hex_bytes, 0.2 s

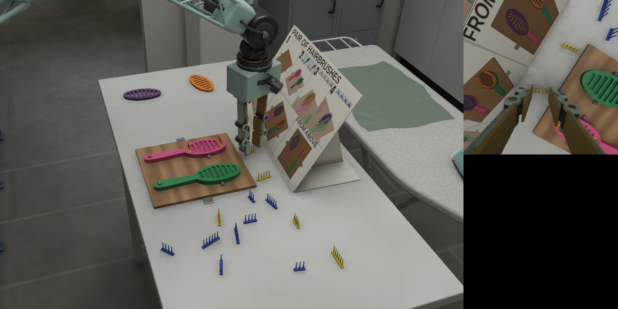R 63 858 1202, 0 100 0, -75 0 -66, 37. Base. Camera 1779, 1 60 80, 100 -1 0

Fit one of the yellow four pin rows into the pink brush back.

801801823800800800CAD800800800
